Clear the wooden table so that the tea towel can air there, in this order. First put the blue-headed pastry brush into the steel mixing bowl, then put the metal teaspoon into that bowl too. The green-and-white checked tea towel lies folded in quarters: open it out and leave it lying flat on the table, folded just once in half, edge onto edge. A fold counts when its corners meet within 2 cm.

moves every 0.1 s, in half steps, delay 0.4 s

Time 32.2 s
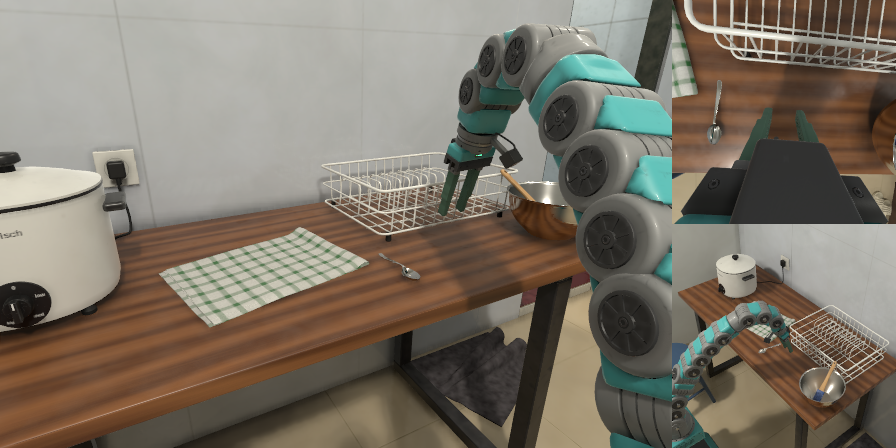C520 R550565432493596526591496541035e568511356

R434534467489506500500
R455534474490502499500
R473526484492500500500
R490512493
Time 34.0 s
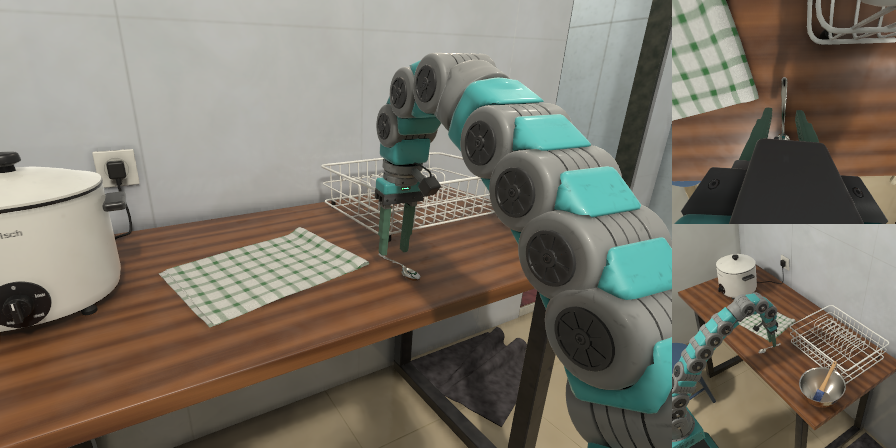C520 R527578421496599510594500534035e550515358

R503518500
R501516499
R501508499
R501502499
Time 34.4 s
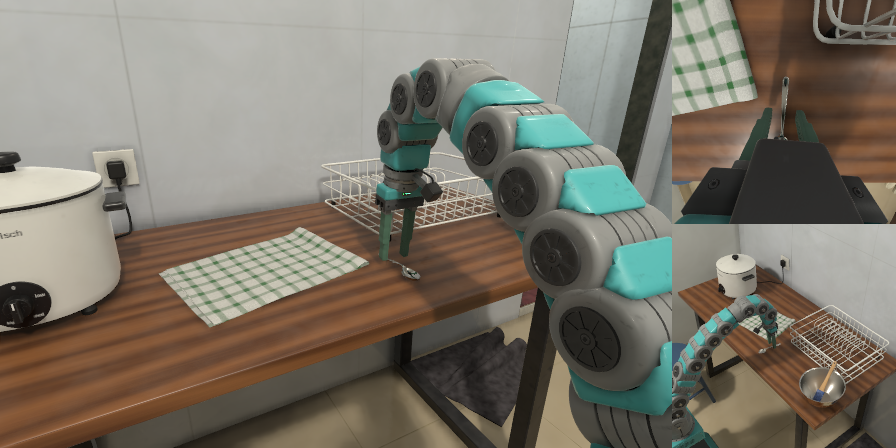C520 R527581421496599509592500539035e551516358

hold
hold
R501498499500500500466
hold
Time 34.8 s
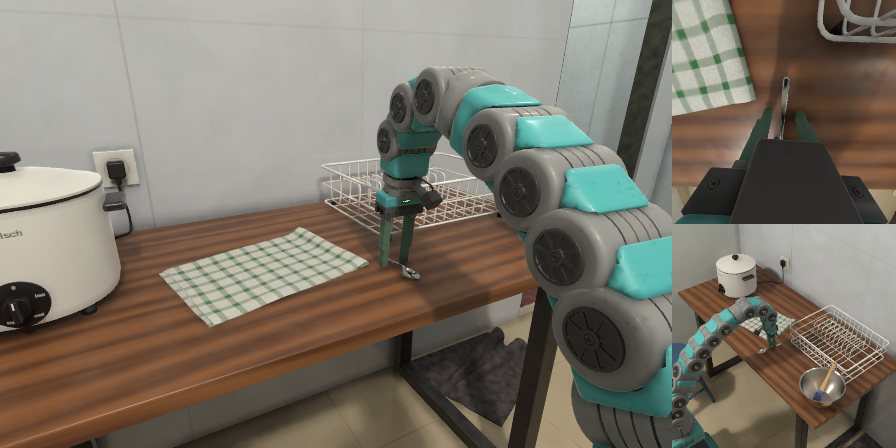C520 R527584421496600509592500539035e551516358

hold
hold
hold
hold
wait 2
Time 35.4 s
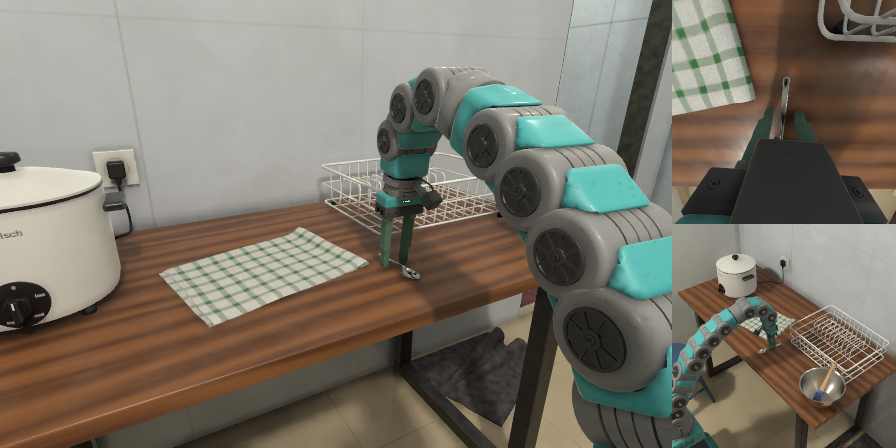C520 R527584421496600509592500539018e551516358

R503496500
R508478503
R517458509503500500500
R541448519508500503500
